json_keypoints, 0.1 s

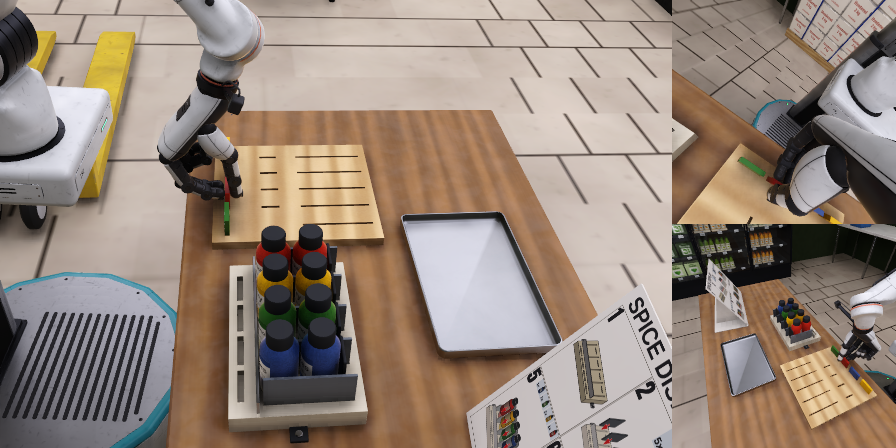R 432 -105 885, 35 3 -94, -93 -10 -35, 5, tips 22 35 179, 29 60 166, 7 63 165, -14 57 94, -30 55 85. Base. Camera 586 -1061 1644, 4 76 -65, 100 -1 6
{"arm": {"points": [390.4, -109.7, 997.0, 443.8, -104.3, 889.0, 420.5, -106.7, 880.2], "thumb": [21.9, 35.2, 178.8], "index": [29.0, 60.3, 166.2], "middle": [7.2, 62.9, 165.2], "ring": [-14.0, 56.9, 93.8], "little": [-30.4, 55.1, 84.8]}, "base": [0.0, 0.0, 0.000]}

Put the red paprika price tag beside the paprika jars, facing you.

{"arm": {"points": [390.3, -110.3, 1003.5, 442.8, -105.0, 895.1, 421.3, -107.3, 887.1], "thumb": [22.4, 36.4, 178.7], "index": [28.9, 59.5, 165.6], "middle": [7.2, 63.5, 165.4], "ring": [-14.1, 56.8, 93.0], "little": [-30.2, 55.1, 84.8]}}
